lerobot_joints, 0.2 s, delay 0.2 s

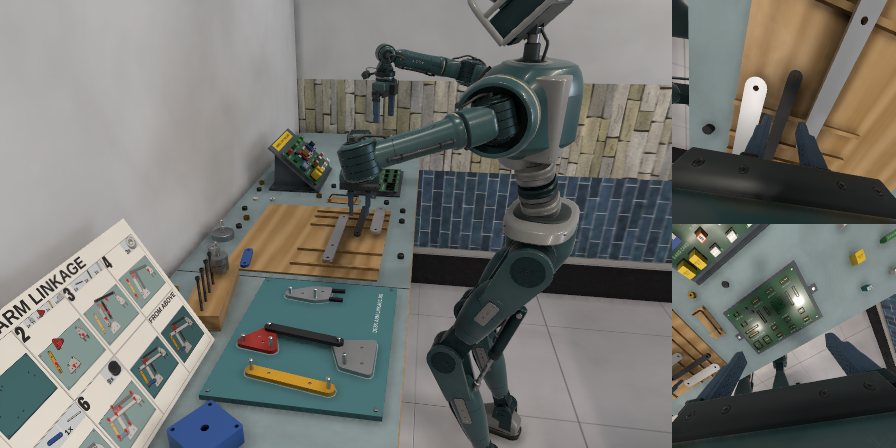R joints 88 43 -75 80 -94 103 -143, 537 -266 240, 0 0 -100, 0 -100 0, 110. L joints 72 42 -90 108 -106 84 1, 417 157 62, 0 0 -100, 91 41 0, 34. Torso joints 429. Base. Camera -199 1373 652, 45 -79 -42, -87 -49 -1
{"right_j1.pos": 87.8, "right_j2.pos": 42.6, "right_j3.pos": -74.6, "right_j4.pos": 80.1, "right_j5.pos": -94.1, "right_j6.pos": 103.4, "right_j7.pos": -143.2, "right_grip.pos": 100, "left_j1.pos": 72.4, "left_j2.pos": 42.1, "left_j3.pos": -89.6, "left_j4.pos": 108.1, "left_j5.pos": -106.3, "left_j6.pos": 83.5, "left_j7.pos": 1.0, "left_grip.pos": 31, "t1.pos": 429.3, "forward.pos": 0.0, "left.pos": 0.0, "turn_left.pos": 0.0}

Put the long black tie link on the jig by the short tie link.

{"right_j1.pos": 87.7, "right_j2.pos": 42.6, "right_j3.pos": -74.6, "right_j4.pos": 80.1, "right_j5.pos": -94.1, "right_j6.pos": 103.3, "right_j7.pos": -143.2, "right_grip.pos": 100, "left_j1.pos": 71.5, "left_j2.pos": 35.9, "left_j3.pos": -90.8, "left_j4.pos": 103.6, "left_j5.pos": -107.9, "left_j6.pos": 82.3, "left_j7.pos": -1.5, "left_grip.pos": 32, "t1.pos": 429.9, "forward.pos": 0.0, "left.pos": 0.0, "turn_left.pos": 0.0}
